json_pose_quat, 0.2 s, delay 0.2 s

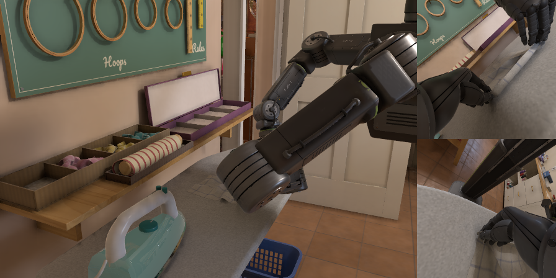R 404 -118 903, 29 6 -95, -88 41 -24, 0, tips 13 39 105, 18 45 106, 4 39 105, -10 38 103, -23 40 92. L 412 64 900, 40 -15 -90, -85 31 -43, 0, tips 14 -39 104, 18 -44 106, 3 -35 103, -11 -38 102, -23 -40 92. Base. Camera 37 911 1366, 48 -82 -30, -87 -50 0
{"right": {"position": [0.404, -0.118, 0.903], "rotation": [0.140, -0.542, 0.827, -0.056], "gripper": 0.000, "thumb": [0.013, 0.039, 0.105], "index": [0.018, 0.045, 0.106], "middle": [0.004, 0.039, 0.105], "ring": [-0.010, 0.038, 0.103], "little": [-0.023, 0.040, 0.092]}, "left": {"position": [0.412, 0.064, 0.900], "rotation": [0.122, -0.560, 0.799, -0.180], "gripper": 0.000, "thumb": [0.014, -0.039, 0.104], "index": [0.018, -0.044, 0.106], "middle": [0.003, -0.035, 0.103], "ring": [-0.011, -0.038, 0.102], "little": [-0.023, -0.040, 0.092]}, "base": [0.000, 0.000, 0.000]}

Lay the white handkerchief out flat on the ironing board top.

{"right": {"position": [0.404, -0.119, 0.900], "rotation": [0.144, -0.558, 0.815, -0.056], "thumb": [0.017, 0.069, 0.089], "index": [0.016, 0.025, 0.097], "middle": [0.004, 0.030, 0.100]}, "left": {"thumb": [0.017, -0.066, 0.089], "index": [0.015, -0.024, 0.096], "middle": [0.004, -0.032, 0.101], "ring": [-0.011, -0.039, 0.102]}}
